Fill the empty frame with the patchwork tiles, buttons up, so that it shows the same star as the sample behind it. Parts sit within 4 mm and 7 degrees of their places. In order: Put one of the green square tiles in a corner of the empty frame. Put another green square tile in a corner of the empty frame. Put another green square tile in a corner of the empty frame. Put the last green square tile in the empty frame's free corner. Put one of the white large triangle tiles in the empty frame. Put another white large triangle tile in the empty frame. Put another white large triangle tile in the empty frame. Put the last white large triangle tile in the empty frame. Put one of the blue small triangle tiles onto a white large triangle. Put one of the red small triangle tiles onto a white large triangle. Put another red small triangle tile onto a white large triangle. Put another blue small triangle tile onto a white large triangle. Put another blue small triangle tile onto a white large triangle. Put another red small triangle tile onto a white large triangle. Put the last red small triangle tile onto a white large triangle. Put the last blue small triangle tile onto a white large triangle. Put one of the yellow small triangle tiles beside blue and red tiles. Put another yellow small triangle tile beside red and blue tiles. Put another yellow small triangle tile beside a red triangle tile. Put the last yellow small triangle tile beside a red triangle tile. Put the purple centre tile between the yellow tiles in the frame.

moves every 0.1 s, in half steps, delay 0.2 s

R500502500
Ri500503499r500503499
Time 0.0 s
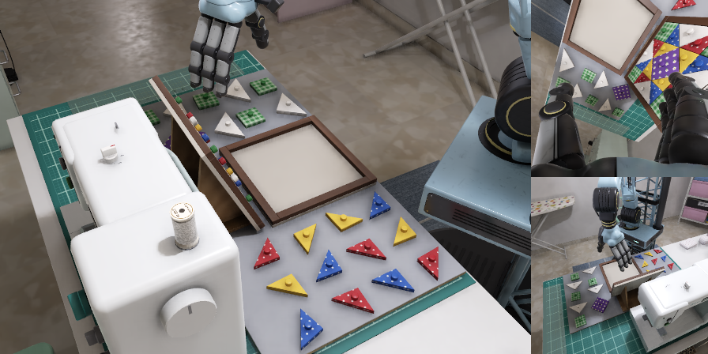C544 R488645484500600500445500416152t500408676i530590678m500590678r470590678e599542481

Ri500513494r500513494
Ri500520490r500520490
Ri500528482r500528482
Ri500522485r500522485
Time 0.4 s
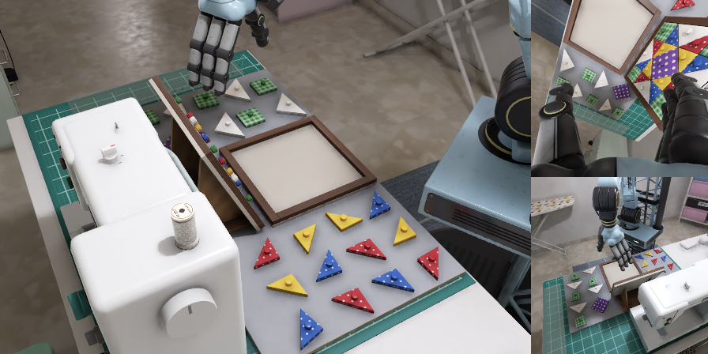C544 R488645484500600500445500416152t500408676i530601674m500590678r470601674e599542481

Ri500515489r500515489
Ri500507494r500507494
hold
Ri500501499r500501499
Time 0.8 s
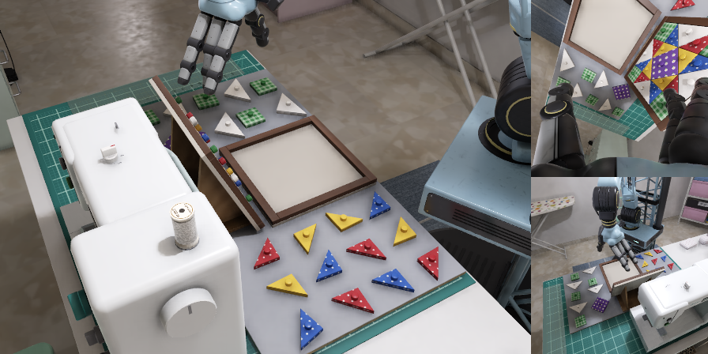C544 R488645484500600500445500416152t500407676i530624658m500590678r470624658e599542481

hold
Ri500503497r500503497
Ri500504496r500504496
Re496490501
Rr500503497
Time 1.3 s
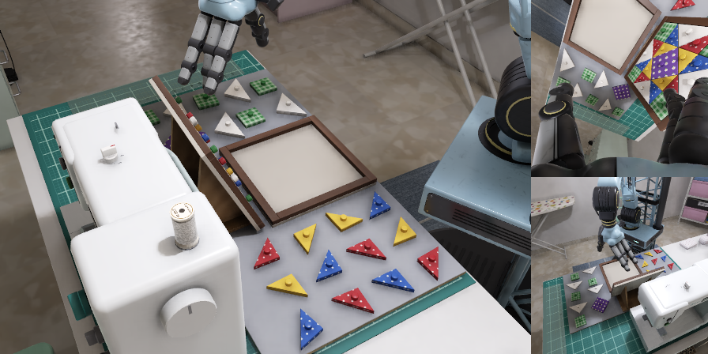C544 R488645484500600500445500416152t500407676i530621660m500590678r470621660e599542481

R500512500e495484503
Re495484503
Rr500503497e494478501
Re494480501
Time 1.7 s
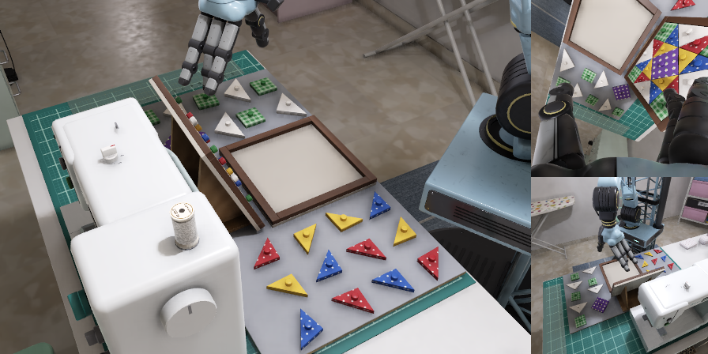C544 R488645484500600500445500416152t500407676i530621660m500590678r470620661e598540481

Rr500503497e493478504
Rr500503497e491476504
Rr500503497e491472504
Rr500503497e489470505
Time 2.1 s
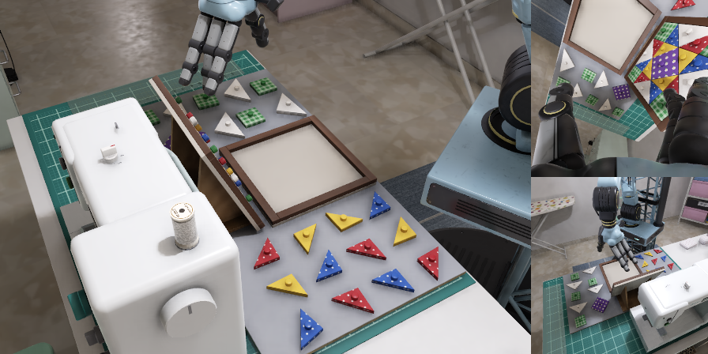C544 R488645484500600500445500416152t500407676i530621660m500590678r470618663e596535482

Rr500503497e489468505
Re487468505
Rr500505496e487466505
Re485464505
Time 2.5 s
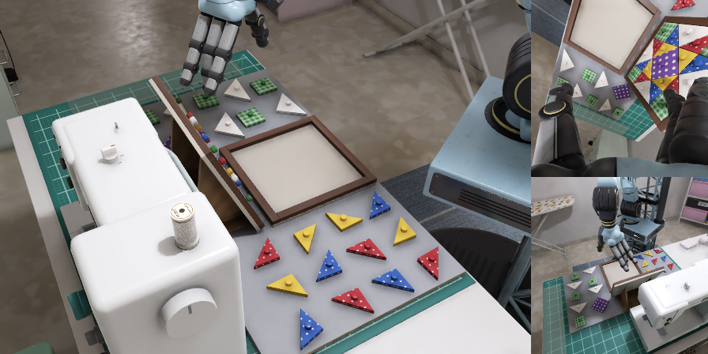C544 R488645484500600500445500416152t500407676i530621660m500590678r470616665e593529483

Re483464506
Rr500505496e483464506
Rr500504496e481464506
Re481464506
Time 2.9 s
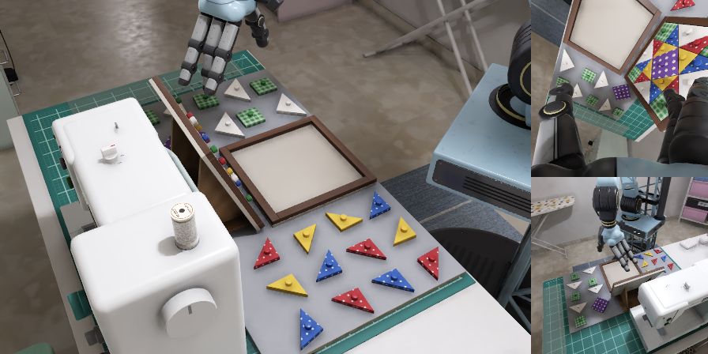C544 R488645484500600500445500416152t500407676i530621660m500590678r470621660e590522484

Rr500504496e481464506
Re481464506
Re479464507
Re477466507
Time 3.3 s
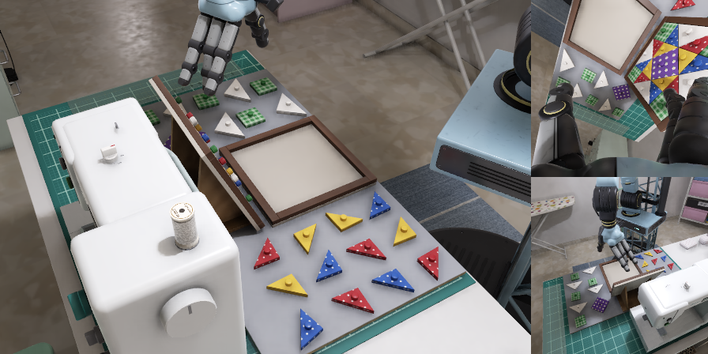C544 R488645484500600500445500416152t500407676i530621660m500590678r470621660e586515485

Re479466507
Re479466505
Rr500505496e477466505
Re475466506
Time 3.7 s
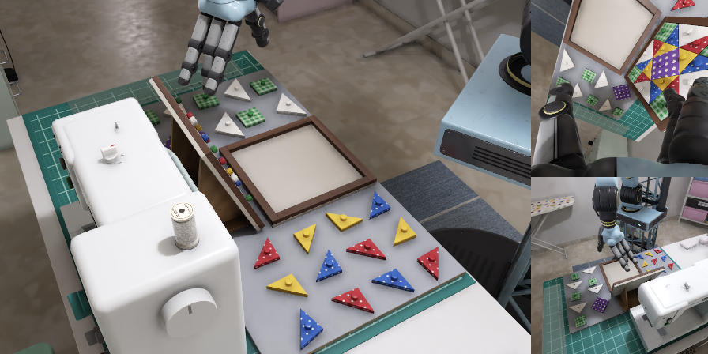C544 R488646484500600500445500416152t500407676i530621660m500590678r470621660e581509486

Rr500503497e475466507
Re475468506
Re475470506
Re475470506
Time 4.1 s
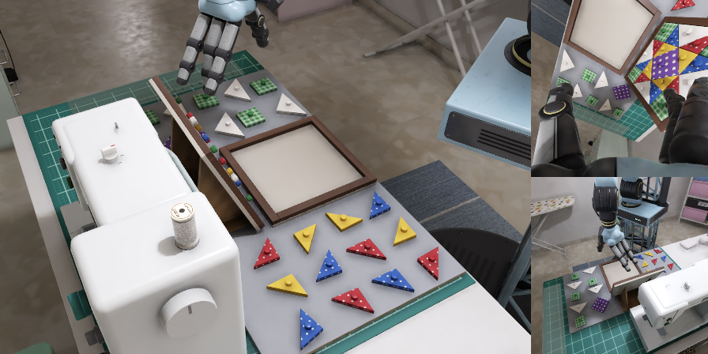C544 R488646484500600500445500416152t500407676i530621660m500590678r470625657e576502488

Re475470506
Re475470506
Re474472504
Re474472504
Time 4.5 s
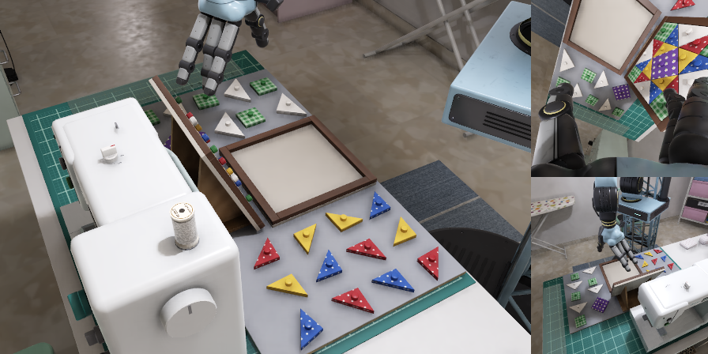C544 R488646484500600500445500416152t500407676i530621660m500590678r470625657e570496489

Re474474504
Re474474504
Re474474504
Re472474504
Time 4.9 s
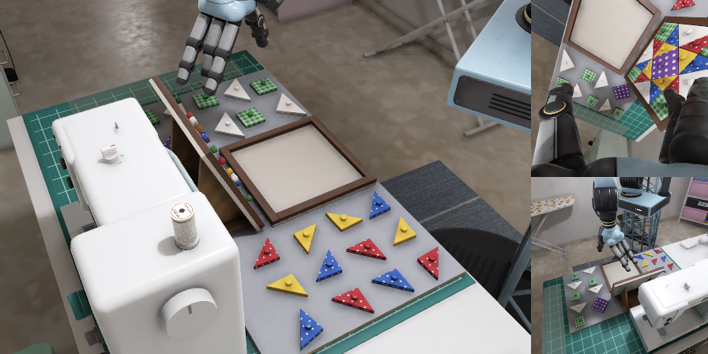C544 R488646484500600500445500416152t500407676i530621660m500590678r470625657e565491490

Re472474502
Re472476502
Re474478502
R502508500e478480501
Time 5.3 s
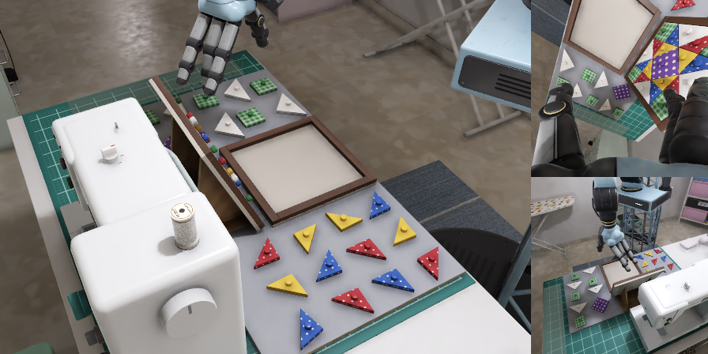C544 R488646484500600500445500416152t500407676i530621660m500590678r470625657e559486490

Re482482500
Re484486499
Re485488499
Re488490501
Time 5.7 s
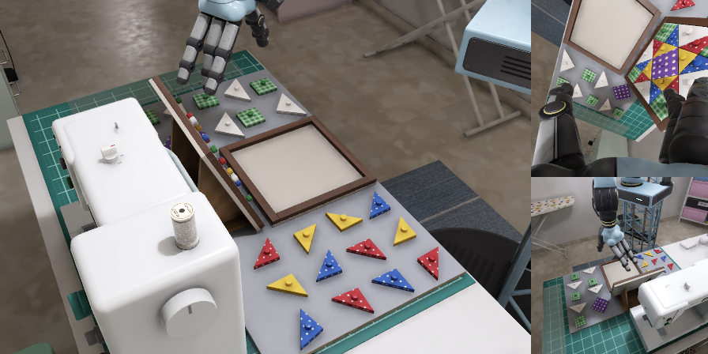C544 R488645484500600500445500416152t500407676i530621660m500590678r470625657e555483491

Re490490500
R500508500e490492500
Re492492500
hold
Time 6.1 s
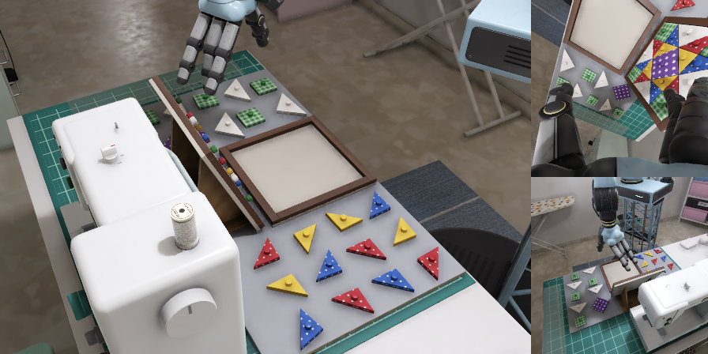C544 R488645484500600500445500416152t500407676i530621660m500590678r470625657e552481491

Re496496499
hold
hold
hold
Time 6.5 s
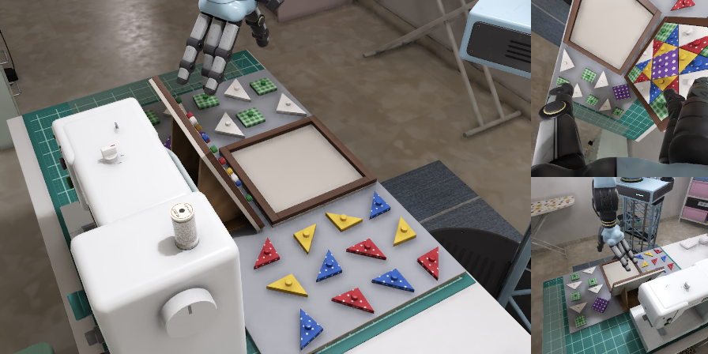C544 R488645484500600500445500416152t500407676i530621660m500590678r470625657e551480491

hold
R499516506t500502500i500503497m500499500
R499528515t500505500m500495500
R504542526498502500500t500508500m500492500
R507554533t500510500i500504496m500490500
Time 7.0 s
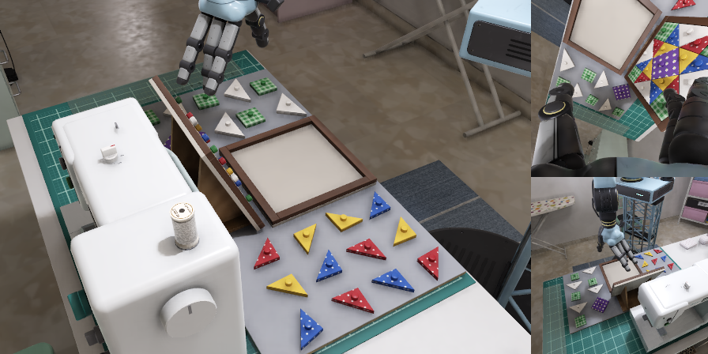C544 R488647485500600500445500416152t500410676i530621661m500588678r470625657e551482491

R507564541498504502500t500511499m500490499
R504568544498504502500t500509499m500489499
R504568546498504502500t500507500m500489500
R504566546498502502500t500506500m500489500
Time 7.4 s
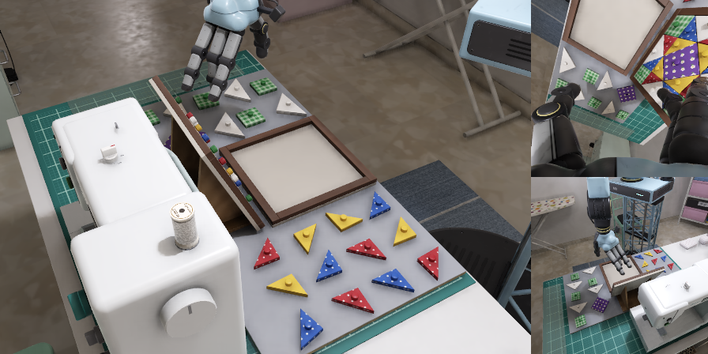C544 R489657492499600499443499418129t500422676i530620661m500575678r470625657e546488497

R504566544498502502500t500506500m500489500
R504568544497504503500t500507500m500489500
R503568542t500508500m500489500
R504568544498504502500t500508499m500489500
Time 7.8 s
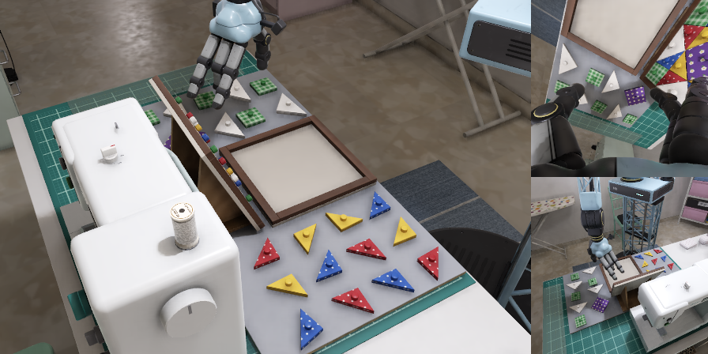C544 R490669501498600497442497419110t500429676i530620661m500562678r470625657e541496505

R501568543498502502500t500509500m500488500
R504570544498504502500t500509500m500488495
R506570546498504502500t500509500m500488490
R508570545498504502500t500509500m500489486
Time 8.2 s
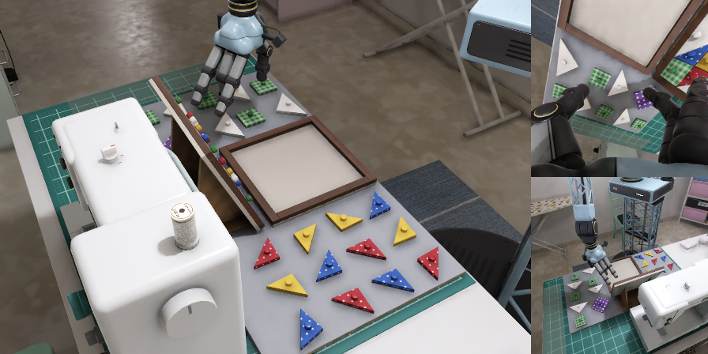C544 R490681510497600496440495420087t500438676i530620661m500548677r470625657e537506514

R507568540498502502500t500509500m500490487
R508566537498502502500t500509499m500490491
R505560532498502502500t500510495m500490496
R500556527t500511490m500490499
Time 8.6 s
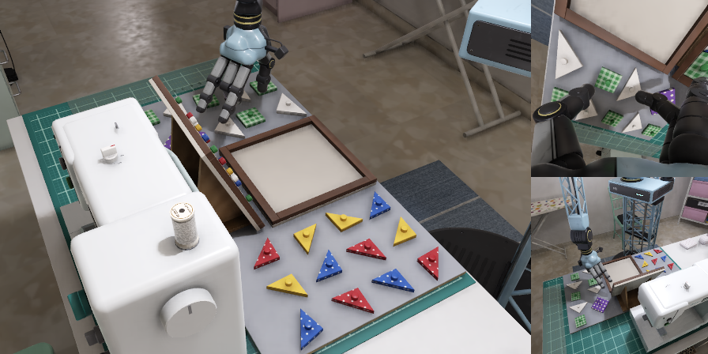C544 R492692518496600494439493421063t500447676i530620661m500533661r470625657e535516522

R498556519500502502500t500511485m500495499
R501554512t500511486m500495500
R501544506t500510491m500496500
R501534504t500508496
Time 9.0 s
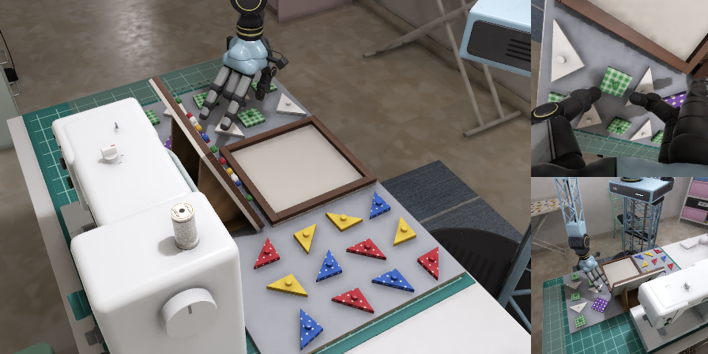C544 R492702522495600494438492422039t500462662i530620661m500525660r470625657e533525526

Rt500507499
R500514500t500506500
Rt500506501
Rt500505500
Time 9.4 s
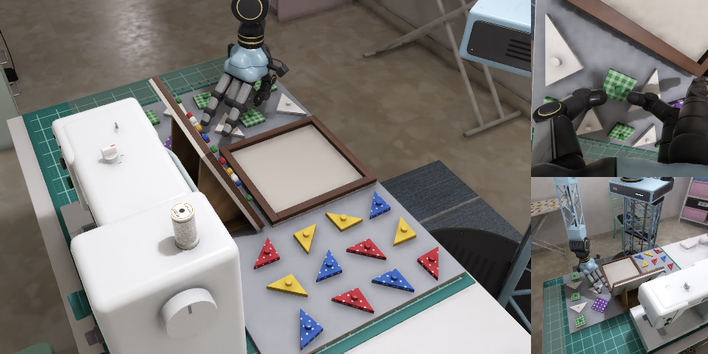C544 R492705523495600494438492422027t500471658i530620661m500521660r470625657e532527527

R502510500t500501500
Rt500502499i500504497m500495498r500498502
Rt500501500i500505496m500499500r500500501
R500514500t500501499m500498499
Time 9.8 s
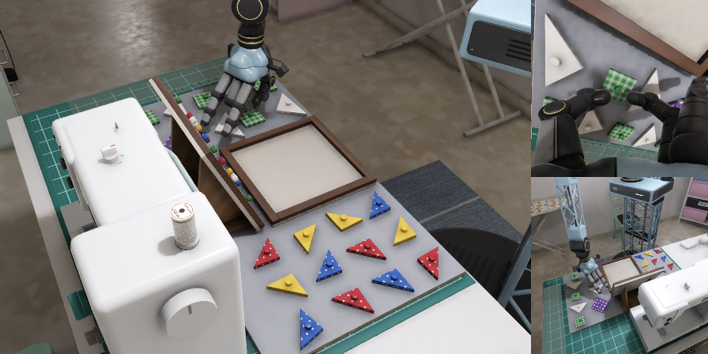C544 R492705523495600494438492422023t500474658i530620661m500521660r470625657e532527527

R502518500t500502500m500502501
R502518500
Rr500501499
hold
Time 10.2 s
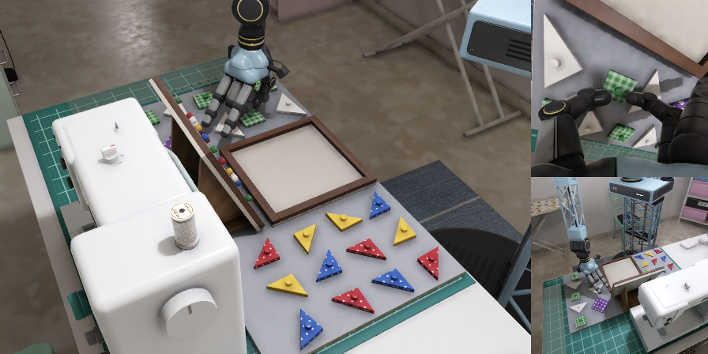C544 R492706523495600494438492422021t500476658i530623658m500520660r470624658e531528527

hold
R498520500t500502500m500498500
R498528498t500505500m500495500
R498528500
Rt500504500m500495500
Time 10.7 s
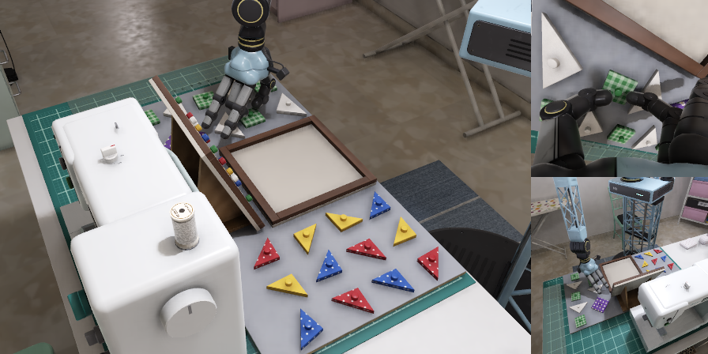C544 R492708523495600494438492422018t500478658i530623658m500519660r470623658e531530527

R500512502t500504500m500495500
Rm500495500
Rt500504500m500495500
Rt500500499i500501499m500498499r500501499
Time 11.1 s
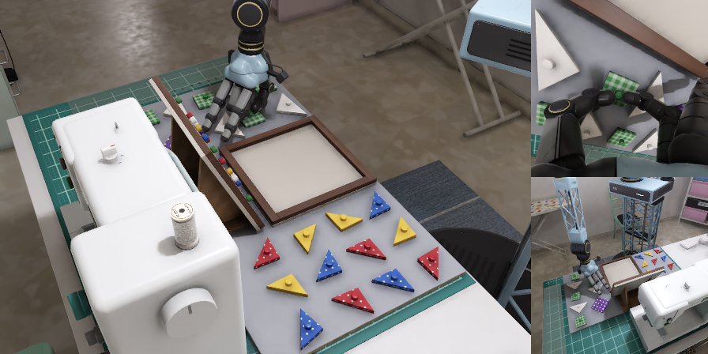C544 R492709523495600494438492422007t500482658i530623658m500513660r470623658e530531527

Ri500498502m500497498r500498502
Rt500500498i500496504r500496504
Rt500503499i500495504m500496498r500495504
Ri500495504r500495504
Ri500496503r500496503
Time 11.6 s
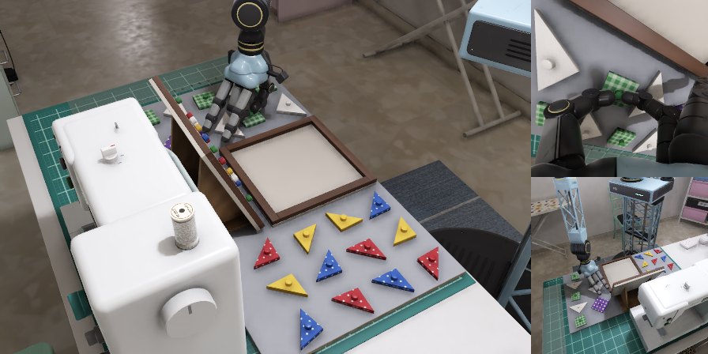C544 R492709523495600494438492422007t500482657i530619662m500512660r470619662e530531527

Ri500495503r500495503
R498512500
Ri500495503r500495503
Ri500495503r500495503
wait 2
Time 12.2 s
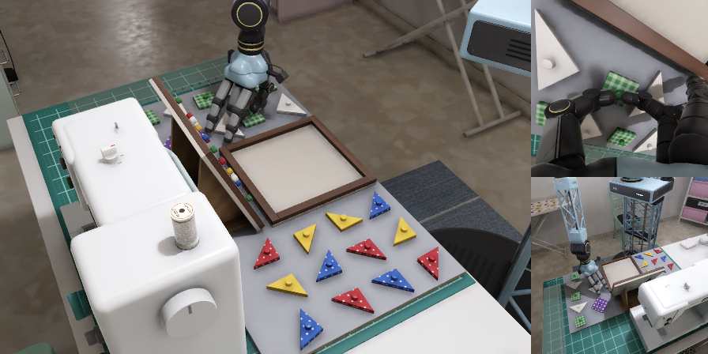C544 R492709523495600494438492422006t500483658i530611667m500512660r470611667e530531527

R500510500
R500508500
hold
R500506500
R500504500
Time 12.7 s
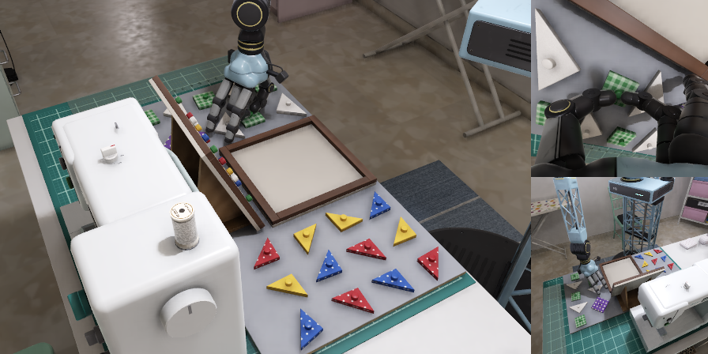C544 R492709523495600494438492422006t500483658i530608669m500512660r470608669e530531527

R500502500
R500498500
R502492498
R514480487
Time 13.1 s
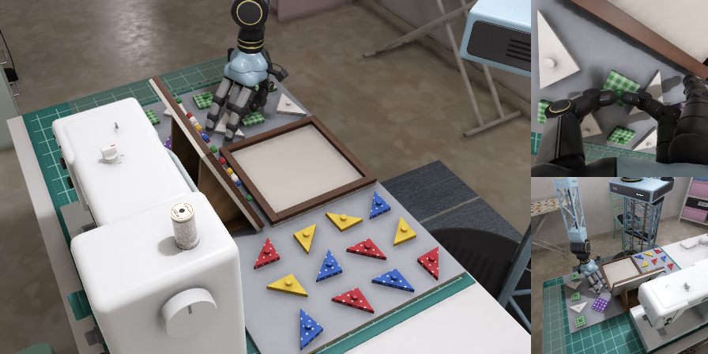C544 R491707523495600494438492422006t500483658i530608669m500512660r470608669e531530527

R529470471
R551470450
R569476434
R586490418
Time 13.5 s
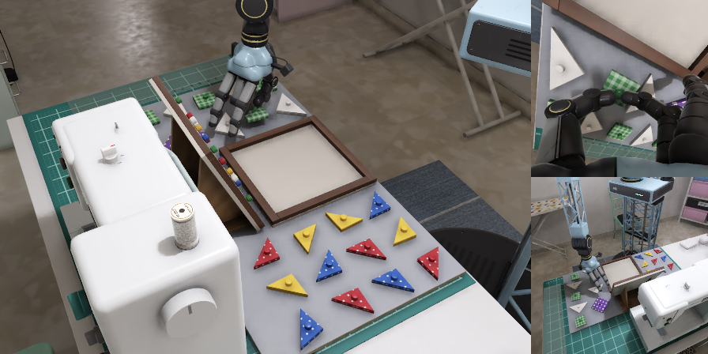C544 R497701518495600494438492422006t500483658i530608669m500512660r470608669e532522523

R593500410
R594508406
R594512406
R592510404
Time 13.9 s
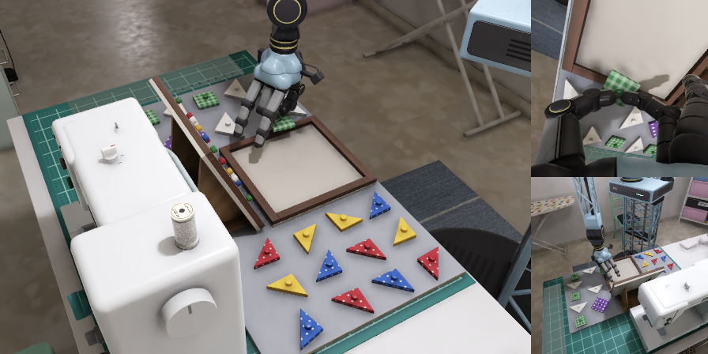C544 R517698498494600494438492422006t500483658i530608669m500512660r470608669e529515507

R590508405
R585508412500500498500e481504420
R581510421e483512430
R568514436e483516440
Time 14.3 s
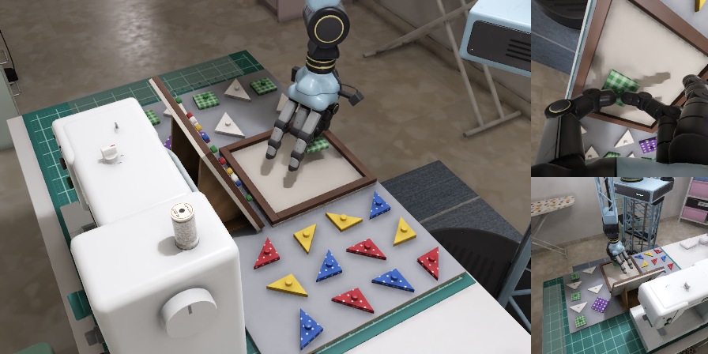C544 R532698482495600494437492422006t500483658i530608669m500512660r470608669e524515489

R554518449e484522446
R537524463
R524530476
R513528485
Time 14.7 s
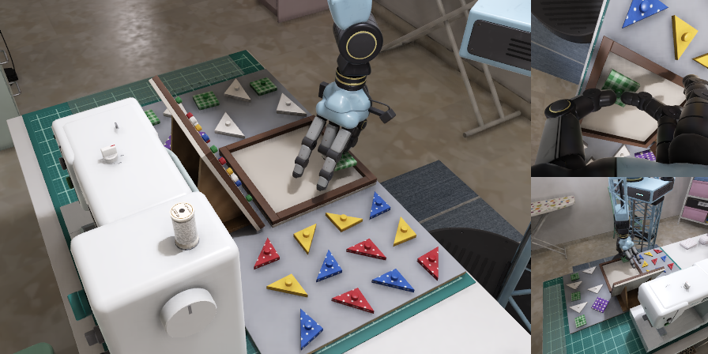C544 R543699471495600494437493422006t500483658i530608669m500512660r470608669e521519478

R508524492
R503516497
R502512500
hold
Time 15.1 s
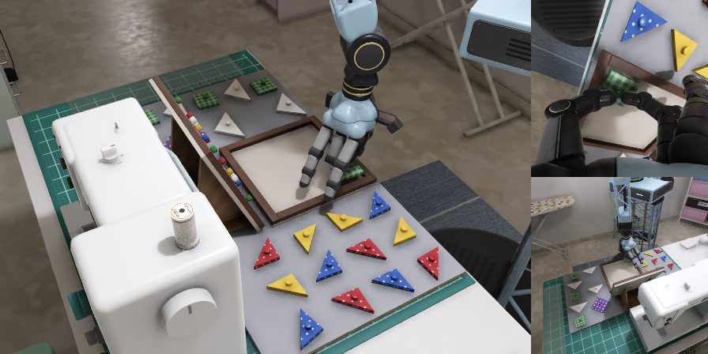C544 R545702469495600494437493422006t500483658i530608669m500512660r470608669e519523475

hold
R502514502500492500500
R505520503500488500500
R505526503500490500500
R503528503
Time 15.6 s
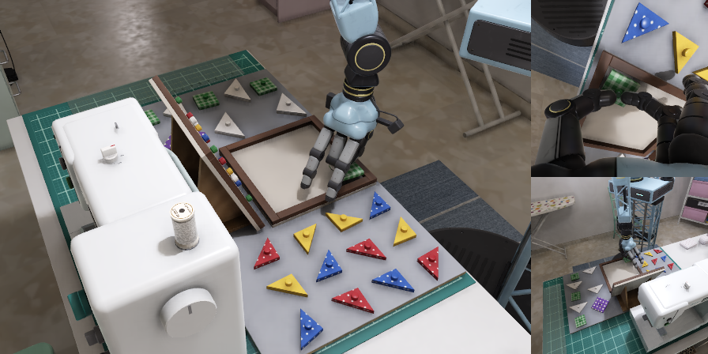C544 R546703469496600494441492420006t500483658i530608669m500512660r470608669e519524475

R502524502
R504520499
R503518497
R502518500
